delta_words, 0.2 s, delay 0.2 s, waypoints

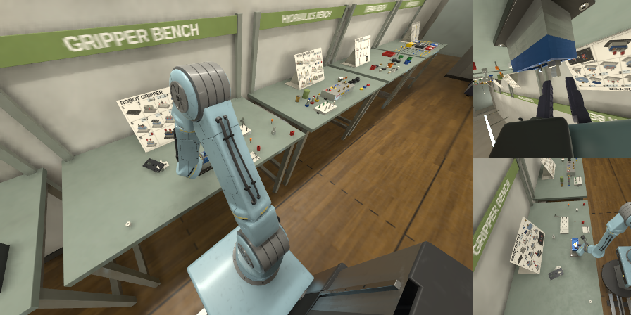R -174 549 538, 1 53 85, -100 -1 1, 20. Base. Camera 664, 0 73 68, 100 0 0

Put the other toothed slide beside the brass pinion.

R right 11 up 10 away 20 tipaway 0 open 8 B500500500
